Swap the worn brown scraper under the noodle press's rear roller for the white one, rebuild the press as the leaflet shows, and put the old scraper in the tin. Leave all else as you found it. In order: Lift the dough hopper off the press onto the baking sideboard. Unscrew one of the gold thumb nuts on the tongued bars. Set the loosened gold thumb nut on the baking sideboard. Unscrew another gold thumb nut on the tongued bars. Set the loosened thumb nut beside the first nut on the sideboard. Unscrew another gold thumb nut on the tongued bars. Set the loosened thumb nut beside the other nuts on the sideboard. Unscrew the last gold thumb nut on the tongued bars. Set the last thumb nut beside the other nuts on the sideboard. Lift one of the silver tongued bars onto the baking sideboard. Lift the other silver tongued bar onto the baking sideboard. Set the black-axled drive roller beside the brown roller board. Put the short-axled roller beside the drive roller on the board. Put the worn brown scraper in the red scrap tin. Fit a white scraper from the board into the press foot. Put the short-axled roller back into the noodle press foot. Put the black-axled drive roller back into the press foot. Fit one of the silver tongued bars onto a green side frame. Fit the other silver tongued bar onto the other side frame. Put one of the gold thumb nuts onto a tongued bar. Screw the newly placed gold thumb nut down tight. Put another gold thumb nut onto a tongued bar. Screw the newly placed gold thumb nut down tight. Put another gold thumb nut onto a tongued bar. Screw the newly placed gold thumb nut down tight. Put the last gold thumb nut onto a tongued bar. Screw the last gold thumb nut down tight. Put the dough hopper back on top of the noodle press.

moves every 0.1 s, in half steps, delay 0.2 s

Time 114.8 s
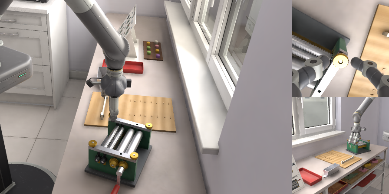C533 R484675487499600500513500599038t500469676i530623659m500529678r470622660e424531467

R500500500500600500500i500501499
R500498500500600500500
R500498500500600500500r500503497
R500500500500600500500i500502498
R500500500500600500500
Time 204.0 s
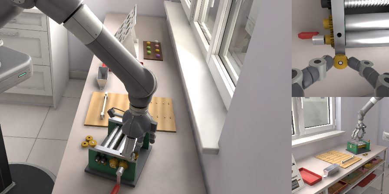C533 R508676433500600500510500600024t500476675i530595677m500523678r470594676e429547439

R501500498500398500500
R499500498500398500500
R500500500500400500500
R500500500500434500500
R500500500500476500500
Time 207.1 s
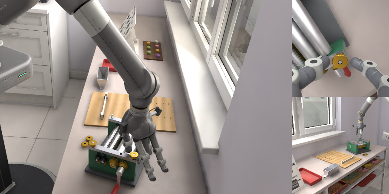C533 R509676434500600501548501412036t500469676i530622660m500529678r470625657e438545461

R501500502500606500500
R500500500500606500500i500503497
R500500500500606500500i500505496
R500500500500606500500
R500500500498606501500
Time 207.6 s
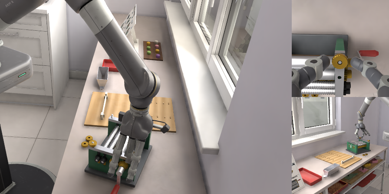C533 R510676433501600500449501414036t500469676i530621661m500529678r470625657e441547472

R500500500498606501500
R500500500500606500500
R498500499500606500500
R498502499498606501500
R500500500498606501500
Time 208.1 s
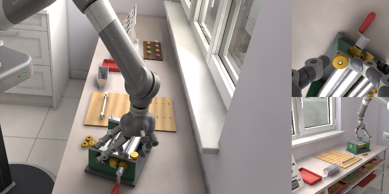C533 R509676432500600500400500501036t500469676i530624658m500529678r470625657e445551484

R501500502500606500500
R500500500500604500500
R500500500500570500500e508518521
R500500500500524500500
hold
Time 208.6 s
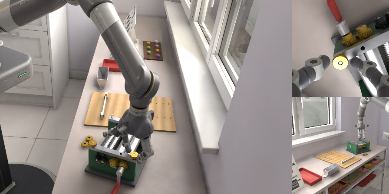C533 R509676433500600500440500580036t500469676i530624658m500529678r470625657e448558494

hold
Rt500502500i500501499m500497499
Rt500504500m500494499
Rm500495500
Rt500504500m500496500
Rt500504500m500496500
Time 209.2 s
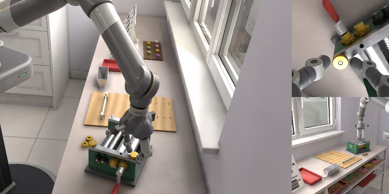C533 R509676432500600500441500581031t500471676i530623659m500525678r470625657e448558494

Rt500504500m500495500
Rt500504500m500501500
Rt500502499i500501499m500495498r500499501
Rt500506498i500498502m500488496r500493506
Rt500510496i500494505m500481493
Ri500491507r500492506
Rt500511497i500491507r500492506
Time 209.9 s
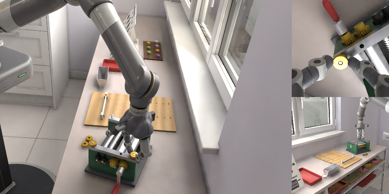C533 R509676432500600500441500581024t500475675i530621660m500522678r470622660e448558494

Ri500494504r500492506
Ri500497502r500492505
Rr500492505
R500500500500498500500i500501499r500492505
R500500500500464500500r500492505
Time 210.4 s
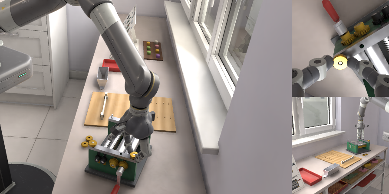C533 R509676432500600500441500581022t500476676i530607671m500522678r470609668e448558494

R500500500500420500500t500510496r500492505
R500500500500398500500
R500500500500394500500
R500500500500392500500
R500500500500392500500
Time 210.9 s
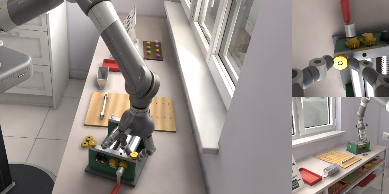C533 R509676432500600499405500532022t500476675i530603673m500521678r470599675e446553486

R500500500500394500500
R498500501502394499500
R498500501502392499500
R498500501500394500500
R498500501500394500500
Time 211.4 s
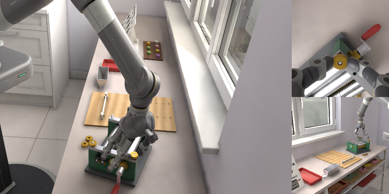C533 R510676433501600500425500434022t500476675i530603673m500521677r470598675e442547475

R500500500501394502500
R498500499502394501500
R498500499502394499500
R498500499500394500500
R498500499500396500500
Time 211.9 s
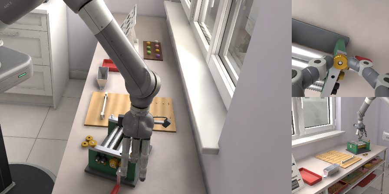C533 R509676434500600500519500402022t500476675i530603673m500521677r470598675e438545464

R498500499502418499500
R498498499502446499500
R498498499500440500500
R498500499500414500500
R498500499501402502500
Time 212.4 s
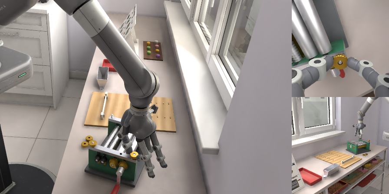C533 R509676434500600501588500452022t500476675i530603673m500521677r470598675e436545457

R499498498501400502500
R499498498500398500500
R499500498500398500500
R499500498500398500500
R499500498500398500500
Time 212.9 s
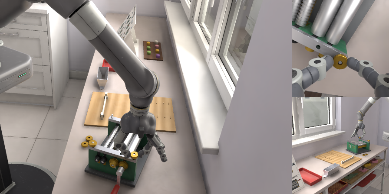C533 R508676434499600501593500537022t500476675i530603673m500521677r470598675e433546448

R499500498500398500500
R499500498500398500500
R499500498500398500500
R499500498500398500500
R499500498500398500500
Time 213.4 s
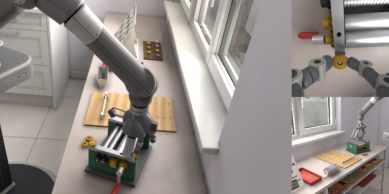C533 R508676433499600500520500598022t500476675i530603673m500521677r470598675e430548439

R500500500500398500500
R500500500500398500500
R500500500500400500500
R500500500500432500500
hold
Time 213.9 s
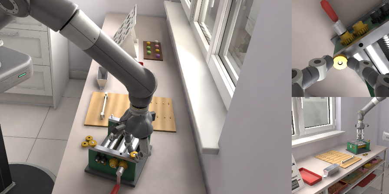C533 R509676432500600499422500563022t500476675i530603673m500521677r470598675e427551432

R500500500500496500500
hold
hold
R502500499t500509497i500505497m500486495
Rt500504499i500502499m500494498
Rt500499500i500499500m500501500
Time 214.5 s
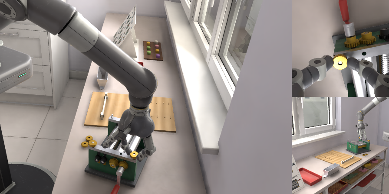C533 R509676432500600499416500554022t500476675i530603673m500521677r470598675e427551431

R502500499500508500500t500498500i500498501m500501500
R500500500500544500500t500496500m500502500
R500500500500582500500t500495500m500503500
R500500500500600500500i500503498m500504500r500503498e508490521
R500500500500604500500t500498500
